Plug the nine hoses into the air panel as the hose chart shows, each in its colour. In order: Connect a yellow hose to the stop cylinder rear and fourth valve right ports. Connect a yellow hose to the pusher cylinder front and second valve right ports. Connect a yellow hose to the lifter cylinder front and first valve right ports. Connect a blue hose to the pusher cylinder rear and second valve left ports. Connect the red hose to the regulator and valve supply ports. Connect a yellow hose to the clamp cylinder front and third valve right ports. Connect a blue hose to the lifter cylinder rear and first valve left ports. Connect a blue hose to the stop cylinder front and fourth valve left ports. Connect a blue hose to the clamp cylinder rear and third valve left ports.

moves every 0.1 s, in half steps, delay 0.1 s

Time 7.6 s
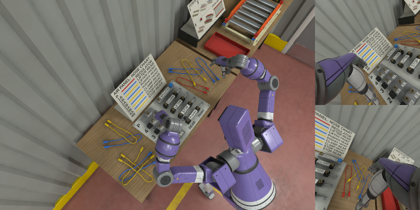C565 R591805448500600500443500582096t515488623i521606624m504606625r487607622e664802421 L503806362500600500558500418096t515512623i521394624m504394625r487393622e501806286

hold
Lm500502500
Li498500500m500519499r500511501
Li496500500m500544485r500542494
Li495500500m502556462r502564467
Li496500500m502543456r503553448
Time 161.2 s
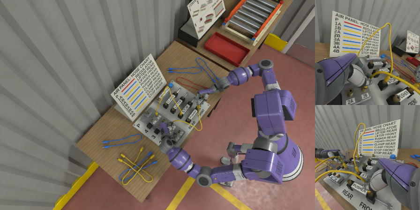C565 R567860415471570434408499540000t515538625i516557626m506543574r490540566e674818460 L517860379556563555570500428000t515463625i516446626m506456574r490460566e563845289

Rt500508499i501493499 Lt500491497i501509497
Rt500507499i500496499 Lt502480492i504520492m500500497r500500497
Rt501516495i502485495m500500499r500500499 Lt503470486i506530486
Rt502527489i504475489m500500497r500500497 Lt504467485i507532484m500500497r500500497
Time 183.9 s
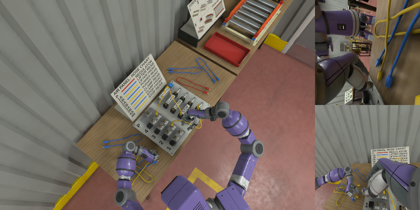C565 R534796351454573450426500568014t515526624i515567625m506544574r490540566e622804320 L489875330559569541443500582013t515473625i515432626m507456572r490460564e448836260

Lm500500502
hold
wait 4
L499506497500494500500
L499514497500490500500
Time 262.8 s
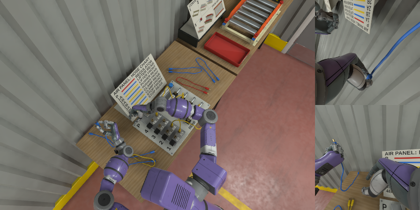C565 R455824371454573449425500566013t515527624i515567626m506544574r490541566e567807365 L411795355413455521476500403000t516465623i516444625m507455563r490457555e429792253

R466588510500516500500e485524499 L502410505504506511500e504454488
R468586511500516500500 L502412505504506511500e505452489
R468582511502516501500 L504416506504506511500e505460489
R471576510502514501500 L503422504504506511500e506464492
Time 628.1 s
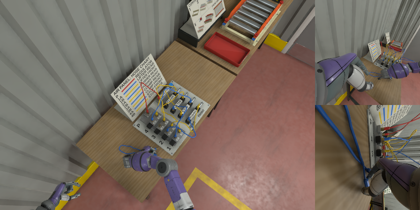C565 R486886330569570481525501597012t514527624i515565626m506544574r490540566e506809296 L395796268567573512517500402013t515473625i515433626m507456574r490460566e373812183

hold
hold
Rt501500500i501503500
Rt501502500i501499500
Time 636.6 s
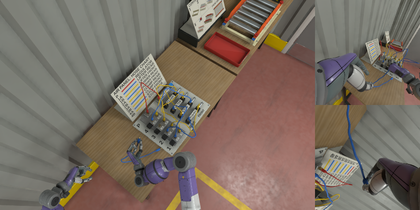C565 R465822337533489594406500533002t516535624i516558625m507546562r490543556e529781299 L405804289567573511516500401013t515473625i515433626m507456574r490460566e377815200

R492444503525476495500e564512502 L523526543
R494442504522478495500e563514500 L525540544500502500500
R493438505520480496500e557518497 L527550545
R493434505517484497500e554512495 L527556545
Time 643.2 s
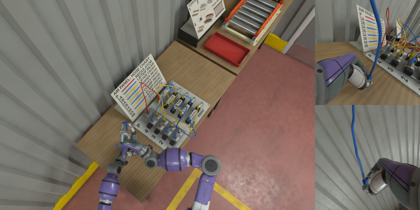C565 R456760340489441580401500487003t516534624i517559626m507546563r490543556e558777294 L454880339570567525534500406002t515466624i516442625m507456571r490459563e417848230

Lm500500497
Lm500500497r500499497
hold
Lm500500497r500499497
hold
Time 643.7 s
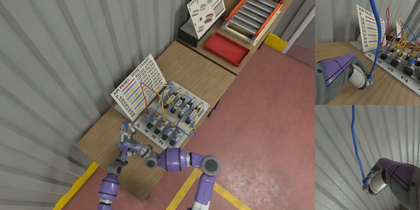C565 R456760340489441580401500487003t516534624i517559626m507546563r490543556e558777294 L454880339570567525534500406002t515465624i516441626m507456567r490458559e417848230

R500502500498500499500 L502494501m500500497r500499498
R500504500494500499500 L500488500
R500508500487500498500 L500476500
R501510498481500497500 L499468497m500499498r500499499
R499512497475502497500 L498458495
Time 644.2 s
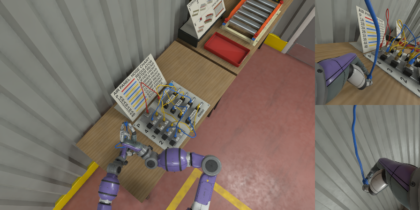C565 R456762340489445583401500487003t516534624i517559626m507546563r490543556e559777293 L454877339570567525534500406002t515465624i516441626m507456564r490457557e416847230

R498514495470502497500e502492496 L495452491500502500500
R495514491468502497500t502517494i502483493e499492497 L493450488500504500500
R495514491464502496500t502515495i502485494e497488496 L493452483500506500500
R495510488464502496500t502517494i502483493e496484496 L492458476499508502500
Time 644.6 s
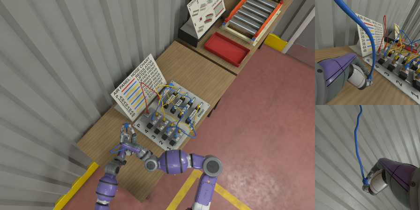C565 R456765340489464592401500488003t516534624i517559625m507546563r490543556e559775293 L454868337570567524533500405002t515465624i516441626m507455562r490457556e413845229

R495510484462504497500e493484496 L490462471499510502500
R495510484462504497500t501516495i502484494e491492500 L486466469498510499500
R494510486460504496500t501517494e489498504 L486464469500510500500
R495510488460504496500t501515495i503485494e486492502 L488464470500512500500
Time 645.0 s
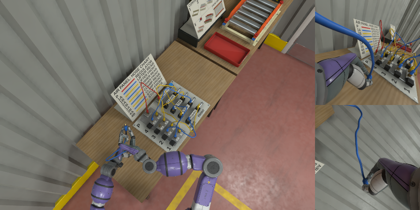C565 R454768337491490599400499490003t516534624i516558625m507546563r490543556e557772292 L451860331571568520527500404002t515465624i516441626m507455562r490457556e407843226

R494510486462504497500e484490501 L486466469499512502500
R494508486462504497500t501517494i503484493e481492502 L486466469499510502500
R495510488462504497500t501515495i502485495 L487466467500510500500
R495508488462502497500 L487464467500512500500
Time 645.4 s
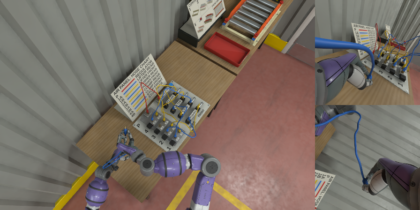C565 R453772334493518598400500493003t516534624i517558625m507546563r490543556e554771293 L449852324571568514520500402002t515465624i516442626m507455562r490457556e401841223

R495508487461502498500 L487464467499512502500
R494508486461504498500 L486464469499510502500
R495510488462504499500 L486468469498510499500
R494510490462504499500 L488466470498510499500
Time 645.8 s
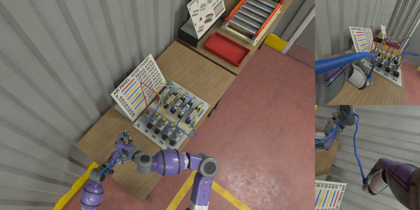C565 R452775331496545589400500496003t516534624i516558626m507546563r490543556e550768292 L446845317572569509512501401002t515465624i516442626m507455562r490457556e397838220

R494510490461504498500 L489464468499510502500
R494510490461504498500 L487464467499512502500
R494510490461504498500 L486466466500512500500e479478488
R495512491462504499500 L486466469500510500500
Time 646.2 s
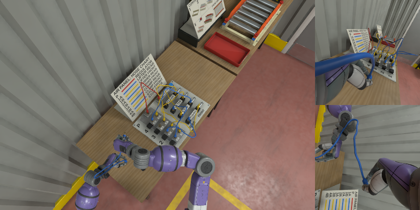C565 R451778328499568573400500498003t516534624i516558626m507546563r490543556e546766292 L443837310572570503505500400002t515465624i516442626m507455562r490457556e393835217

R494510490462504501500 L486464469499510502500
R495512491460504500500 L489464468499512502500
R495512491460502500500e479500503 L488466470500512500500
R495514493462502499500 L486466469500510500500
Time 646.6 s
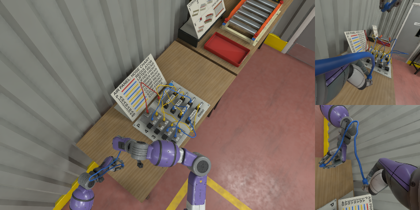C565 R450781325500586551400500501003t516534624i516558626m507546563r490543556e541767293 L441830303571570498497500400002t515465624i516442626m507455562r490457556e389831215

R495512493463504502500 L487466467499510502500
R493512492462504501500 L487464467499510502500
R495514493462504501500 L488466470500510500500
R495514491462504501500 L486466469500510500500
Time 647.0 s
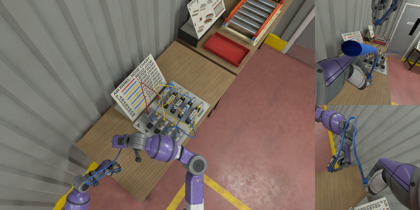C565 R449784322501597525400500504003t516534624i516558626m507546563r490543556e537768294 L438823296570571493490500400002t515465624i516442626m507455562r490457556e386828213

R495516491462504501500 L487464467499512502500
R495514491463504502500 L489464468499512502500
R495516493462504501500 L489466468500510500500
R495516493461504503500 L487464467500510500500
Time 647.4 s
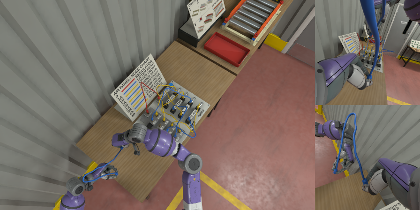C565 R448787320500600498400500506003t516534624i516558626m507546563r490543556e533771296 L435816289569571487482500402002t515465624i516442626m507455562r490457556e384824211

R495516493462504504500 L486466469499510502500
R497518492462504504500e489522508 L486466469499510502500
R495516491462502504500e491520505 L488466470502512501500
R495518491461502503500t500515495i503485494 L487464467502512501500
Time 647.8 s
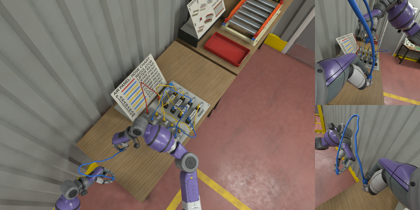C565 R447790317497595470400500509003t516534624i516558626m507546563r490543556e529776298 L433808282567572483476500403002t515465624i516441626m507455562r490457556e382821210

R495518491462504504500 L489466468500510500500
R497518492462504504500 L488466470499510502500
R497516492464504505500 L490468471499510502500
R496514494470504503500 L490472475500508500500
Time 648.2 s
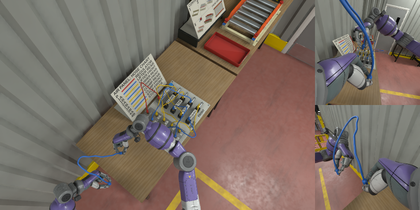C565 R446793314494583445401500511003t516534624i517558625m507546563r490543556e528782299 L430801275565572478468500405002t515465624i516441626m507455562r490457556e381817209

R496512494475502501500 L490478479500506500500
R498510495481500502500 L495484484500506500500
R499506497487502503500 L496490489
R500502500 L500494496
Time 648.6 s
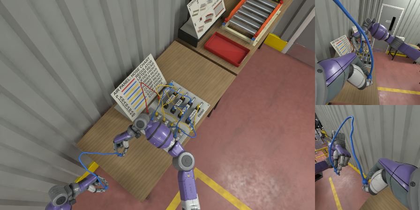C565 R445796312491571430401501513003t516534624i517558625m507546563r490543556e527787300 L428796270564573475464500407002t515465624i516441626m507455562r490457556e380815208

R500502500498500499500
L500500500
R498500499
hold
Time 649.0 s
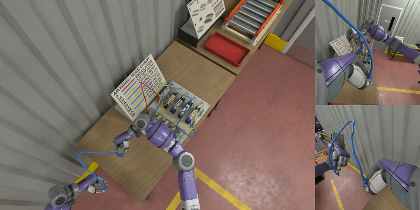C565 R445796312491569428401501514003t516534624i517558625m507546563r490543556e527788300 L428795270564573475463500407002t515465624i516441626m507455562r490457556e380814208

hold
hold
hold
hold
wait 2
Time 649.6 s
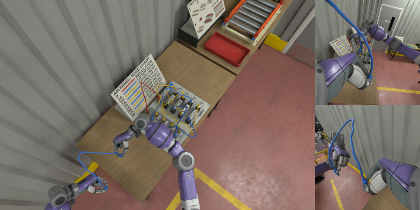C565 R445796312491569428401501514003t516534624i517558625m507546563r490543556e527788300 L428796270564573475463500407002t516465624i516441626m507455562r490457556e380814208

B501499500
Rt502515495i501485494 B502496500
B503493501
B504490502
B505488502
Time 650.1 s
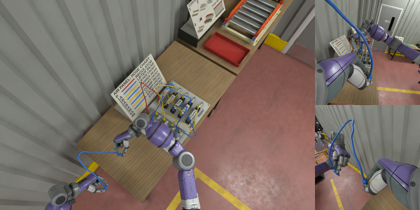C565 R445796313491569428401501513003t516534624i516558625m507546563r490543556e527788302 L429796271564573475463500407002t516465624i516441626m507455562r490457556e381814209

B506485502
B508483502
R502500501 B509480502
B510478502
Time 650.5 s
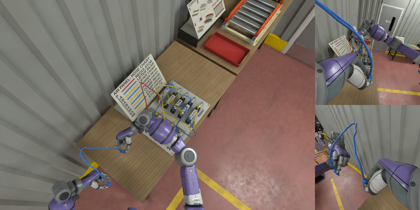C565 R449796318491569428401501513003t516534624i516558625m507546563r490543556e531788307 L432795276564573475464500407002t516465624i516441626m507455562r490457556e385814214

B511476503
B512474504
B512472504
B513469504
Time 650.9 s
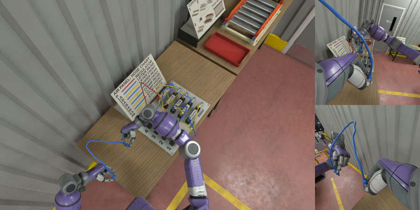C565 R454796326492569428401501512003t516534624i516558625m507546563r490543556e536788316 L438795284564573476464500407002t516465624i516441626m507455562r490457556e391814222

B515467504
B515466504
Rt500516495 B516465505
B516464505
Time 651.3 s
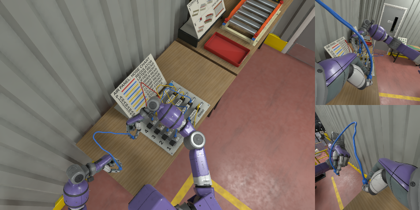C565 R461796338493569428401501511003t516534624i516558625m507546563r490543556e543788329 L445795296565573476466500406002t516465624i516441626m507455562r490457556e399814233

B517462505
B517461505
B518460505
B518460505
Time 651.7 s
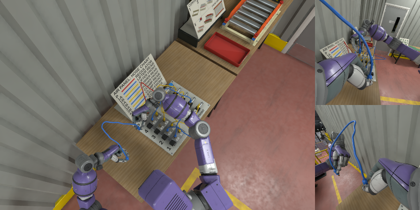C565 R469796351494569428400501509003t516534624i516558625m507546563r490543556e551788343 L454795309565573477467500406002t516465624i516441626m507455562r490457556e409814245

B518459505
B518459505
B519459505
B519459505
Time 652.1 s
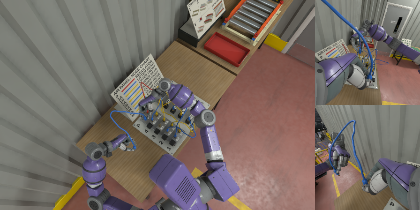C565 R478796366495569428400501508003t516534624i516558625m507546563r490543556e560788359 L463795323565573478468500405002t516465624i516441626m507455562r490457556e419814259

Lt502474489i505527487 B518459505
B518460505
B517461505
B517462505
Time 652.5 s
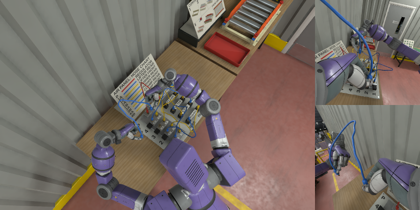C565 R486796381496569428400501506003t516534624i516558625m507546563r490543556e569788376 L472796338566573479470500405002t515465624i516442625m507455562r490457556e429814273

B517461505
B517463505
B516464505
B515467504
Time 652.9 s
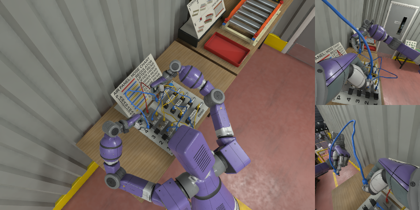C565 R494796395497569428400501505003t516534624i516558625m507546563r490543556e576788391 L480795352566573480471500404002t515465624i516442625m507455562r490457556e438814287

B515467504
B514470504
B512471504
B511473504
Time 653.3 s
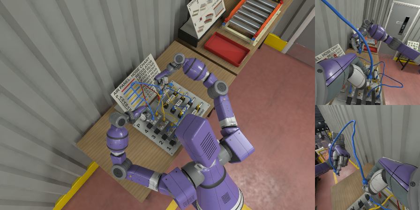C565 R500796408498569428400501504003t516534624i516558625m507546563r490543556e582788404 L487796364566573481472500404002t515465624i516442625m507455562r490457556e446814298

B511475503
Rt499516495 B510478503
B509480502
B508482502
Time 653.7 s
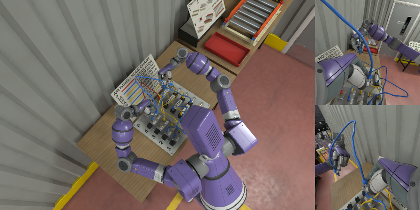C565 R505796417498569428400501503003t516534624i516558625m507546563r490543556e587788414 L492795373566573482473500404002t515465624i516442625m507455562r490457556e451814307

B507485502
B506488502
B504491501
B503493501
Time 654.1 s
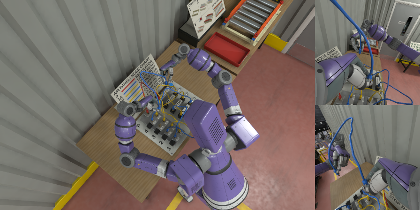C565 R507796423499569428400501502003t514534624i516558625m507546563r490543556e590788421 L495795379566573482474500403002t515465624i516442625m507455562r490457556e455814312

B502496501
hold
hold
hold
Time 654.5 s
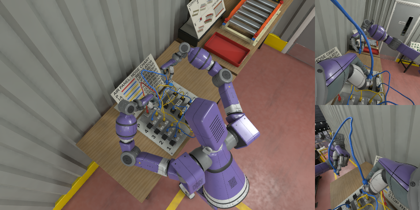C565 R508796424499569428400501502003t514534624i516558625m507546563r490543556e591788423 L496796381566573482474500403002t515465624i516442625m507455562r490457556e456814314

Rt502516494i503486495
hold
hold
hold
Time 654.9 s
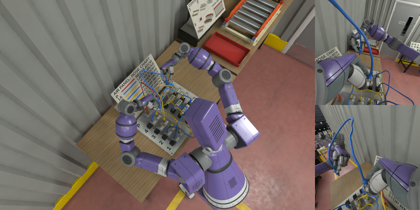C565 R508796424499569428400501502003t515534624i517558625m507546563r490543556e591788422 L496795381566573482474500403002t515465624i516442625m507455562r490457556e456814314

hold
hold
hold
hold
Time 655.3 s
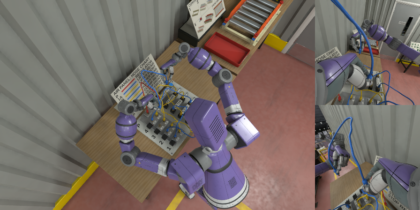C565 R508796424499569428400501502003t515534624i517558625m507546563r490543556e591788422 L496796381566573482474500403002t515465624i516442625m507455562r490457556e456814314

hold
hold
hold
hold
